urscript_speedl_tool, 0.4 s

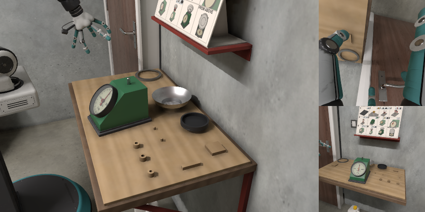R -318 414 1370, 38 90 19, 31 -32 90, 148, tips 0 -82 146, 113 -37 129, 48 66 146, -48 66 146, -113 -37 129. Base. Camera 604, -1 50 87, 100 1 0

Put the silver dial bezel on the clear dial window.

speedl(in_tool([-0.040, -0.004, 0.030, 0.05, 0.04, 0.07]), a=5)
rq_move(15)
set_thumb([0.000, 0.000, 0.000])
set_index([0.000, 0.000, 0.000])
set_middle([0.000, 0.000, 0.000])
set_ring([0.000, 0.000, 0.000])
set_little([0.000, 0.000, 0.000])
set_base([0.002, 0.003, 0.001])
